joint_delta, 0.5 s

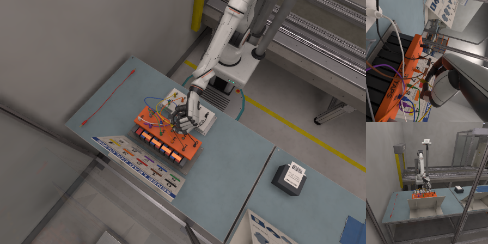R joints 1 4 135 -7 -36 -54, 683 -12 201, 78 -48 -41, 53 85 0, 0, tips 27 51 155, 27 77 157, 9 64 88, -14 62 79, -31 60 72. Torso joints 525. Base. Camera 943 160 1113, -32 -14 -94, -53 85 5

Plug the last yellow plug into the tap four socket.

R499492503510493470500t503510496i501493496m500500500r499500499l501500500
